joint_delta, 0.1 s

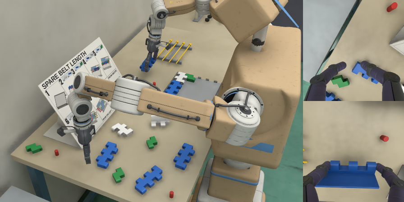R joints 103 36 -117 67 -69 12 35, 510 -387 933, 13 -1 -99, 5 100 0, 92, tips 0 -55 146, 0 54 147. L joints 106 15 -130 59 -65 31 -104, 511 278 938, 0 0 -100, 50 -86 0, 29, tips 0 23 146, 0 -23 146. Torso joints 521. Base. Camera 20 990 1830, 26 -75 -61, -94 -33 0

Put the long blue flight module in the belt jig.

R534564524651470460566485t500526499i500462495 L501500500500500500500501t500500500i500500500 T499 B500500500
